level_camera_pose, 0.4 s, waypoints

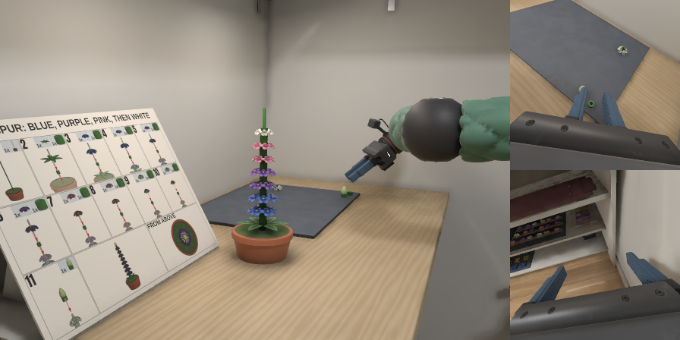R 703 517 1230, -74 54 40, 47 0 88, 110. L 273 258 1337, -77 64 -6, -7 0 100, 28. Base. Camera 1082, 0 18 98, 100 -1 0
R676629557426554540547500588110 L568565584423564494493500600028 B500500500

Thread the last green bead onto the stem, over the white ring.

L568574584
